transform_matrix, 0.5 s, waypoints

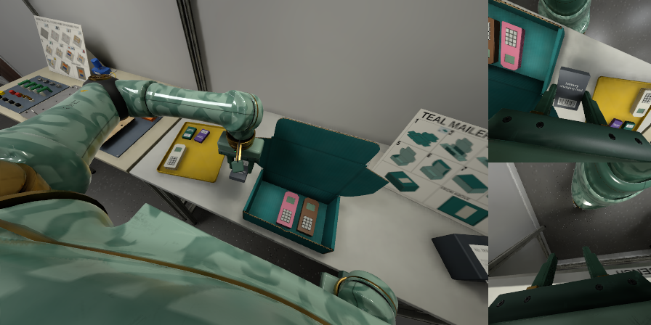R 184 -213 852, 9 -14 -99, 2 99 -14, 50. L 362 153 1015, 1 2 -100, -12 99 2, 48. Base. Head 24 55. Camera 107 29 1444, 52 23 -82, 40 -91 0
right matrix: -0.996 0.019 0.088 0.184 0.006 0.990 -0.138 -0.213 -0.090 -0.137 -0.986 0.852; gripper: 0.050
left matrix: -0.992 -0.124 0.011 0.362 -0.124 0.992 0.017 0.153 -0.013 0.015 -1.000 1.015; gripper: 0.048
base: 0.000 0.000 0.000
head: 0.416 0.962

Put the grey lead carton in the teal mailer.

right matrix: -0.996 0.018 0.089 0.184 0.006 0.990 -0.137 -0.213 -0.090 -0.136 -0.987 0.852
left matrix: -0.993 -0.022 0.119 0.330 -0.022 1.000 -0.001 0.046 -0.119 -0.003 -0.993 0.995; gripper: 0.038
head: 0.414 0.961
